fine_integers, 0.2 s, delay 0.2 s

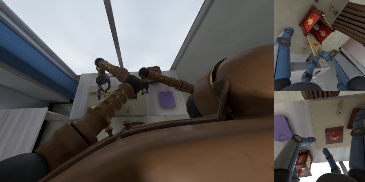R 469 -220 1010, 0 0 -100, 93 37 0, 42, tips 0 -31 179, 142 0 161, 0 31 179, -146 0 158. L 575 133 1032, -43 23 -87, -51 -86 3, 0, tips 0 8 178, 118 0 177, 0 -9 178, -115 0 177. Camera 95 -25 1847, 41 -15 -90, -35 -94 0
46905,-21982,100962,-17604,-25994,-32,4193,0,-3071,17859,14194,11,16117,-19,3082,17859,-14582,8,15773,57536,13318,103200,-28349,7817,7441,0,0,774,17775,11769,-1,17669,2,-879,17831,-11527,2,17694

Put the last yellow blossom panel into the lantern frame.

46900,-22001,100966,-17604,-25994,-28,4163,0,-3040,17846,14548,11,15761,-20,3018,17849,-14586,8,15769,57524,13278,102516,-28352,7822,7418,30,0,-509,16931,11803,-1,17652,80,1221,16432,-11506,2,17705
